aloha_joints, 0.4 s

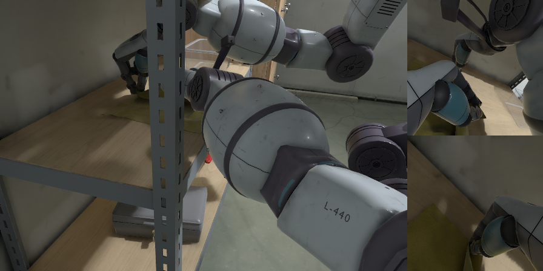R joints 49 21 -22 108 -3 -75 21, 740 -208 486, 7 -23 -97, 100 3 6, 0, tips 19 49 155, 25 66 155, 9 56 79. L joints 49 21 -55 104 7 -20 92, 587 -222 514, -1 -94 -35, -100 0 1, 0, tips 21 -48 153, 24 -69 156, 9 -55 81. Torso joints 228. Camera 359 517 757, 22 -86 -45, -96 -27 4
[0.863, 0.364, -0.965, 1.812, 0.120, -0.345, 1.607, 0.00, 0.021, -0.048, 0.153, 0.024, -0.069, 0.156, 0.009, -0.055, 0.081, 0.851, 0.366, -0.389, 1.879, -0.060, -1.313, 0.371, 0.00, 0.019, 0.049, 0.155, 0.025, 0.066, 0.155, 0.009, 0.056, 0.079, 0.228]

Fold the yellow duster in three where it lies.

[0.861, 0.368, -0.964, 1.810, 0.120, -0.339, 1.606, 0.00, 0.022, -0.058, 0.150, 0.027, -0.057, 0.152, 0.009, -0.056, 0.080, 0.873, 0.351, -0.419, 1.856, -0.093, -1.353, 0.359, 0.00, 0.023, 0.070, 0.148, 0.028, 0.048, 0.149, 0.009, 0.055, 0.079, 0.228]
